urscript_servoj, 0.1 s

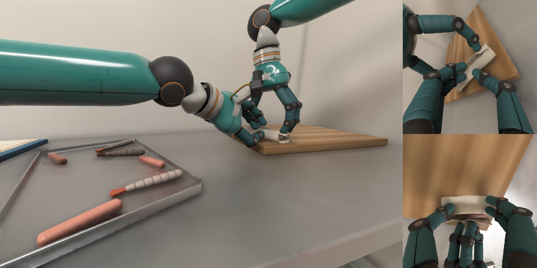R joints 135 79 -112 100 109 -82 -154, 499 -314 898, -10 -11 -99, -96 -26 13, 58, tips 0 -38 146, 12 36 146, -12 37 147. L joints 100 26 -74 94 44 -26 67, 489 -268 895, 24 -89 -39, -61 17 -77, 9, tips 0 13 145, 12 -14 147, -12 -14 147. Torso joints 382. Base. Head -18 12. Camera 183 -28 960, 93 -30 -21, -31 -95 0
servoj([2.3520, 1.3824, -1.9480, 1.7523, 1.8969, -1.4362, -2.6879]) # right
rq_move(139) # right
set_thumb([0.000, -0.038, 0.146]) # right
set_index([0.012, 0.036, 0.146]) # right
set_middle([-0.012, 0.037, 0.147]) # right
servoj([1.7461, 0.4535, -1.2887, 1.6449, 0.7734, -0.4498, 1.1717]) # left
rq_move(236) # left
set_thumb([0.000, 0.013, 0.145]) # left
set_index([0.012, -0.014, 0.147]) # left
set_middle([-0.012, -0.014, 0.147]) # left
set_torso([0.382])
set_base([0.000, 0.000, 0.0000])
set_head([-0.3126, 0.2092])

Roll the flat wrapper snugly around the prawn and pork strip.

servoj([2.3548, 1.3841, -1.9465, 1.7467, 1.8986, -1.4402, -2.6939]) # right
rq_move(138) # right
set_index([0.012, 0.037, 0.146]) # right
servoj([1.7520, 0.4422, -1.3118, 1.6340, 0.6826, -0.4357, 1.1701]) # left
rq_move(228) # left
set_thumb([0.000, 0.017, 0.146]) # left
set_torso([0.381])
